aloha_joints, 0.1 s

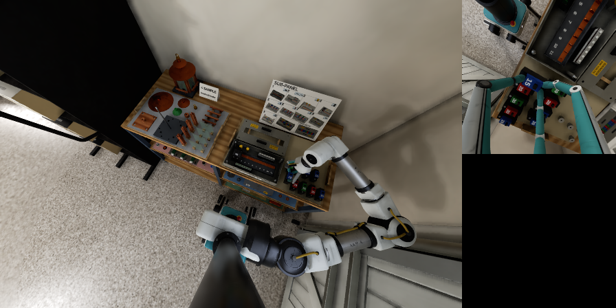R joints 92 62 -79 119 -86 99 -121, 416 -222 142, 0 0 -100, 100 -4 0, 30, tips 0 -40 200, 8 9 201, -8 8 201. Torso joints 309. Base. Camera 89 10 989, 35 14 -93, 36 -93 -1
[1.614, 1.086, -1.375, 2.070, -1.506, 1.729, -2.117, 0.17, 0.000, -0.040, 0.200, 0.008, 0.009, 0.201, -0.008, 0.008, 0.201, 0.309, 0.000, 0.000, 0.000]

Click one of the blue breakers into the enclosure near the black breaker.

[1.664, 0.911, -1.356, 2.013, -1.460, 1.781, -1.991, 0.09, 0.000, -0.014, 0.195, -0.003, -0.010, 0.194, 0.002, -0.010, 0.195, 0.309, 0.000, 0.000, 0.000]
